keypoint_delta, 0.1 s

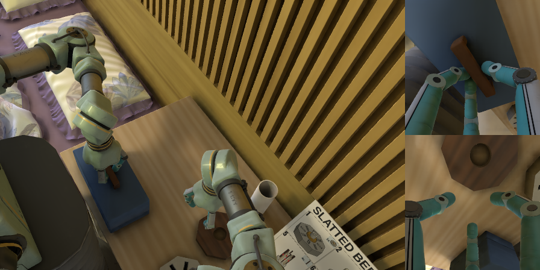R 122 881 361, 0 100 0, -80 0 -60, 57, tips 0 -36 146, 31 19 146, -32 18 146. L -156 857 447, 0 100 0, 85 0 53, 15, tips 0 24 146, 6 -9 147, -9 -9 144. Camera 1741, 11 82 57, 99 -13 0

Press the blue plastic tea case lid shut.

R500500500504501503497501498t500499500i500500500m500500500 L500501500511500508489500493t500508500i511496499m489496501
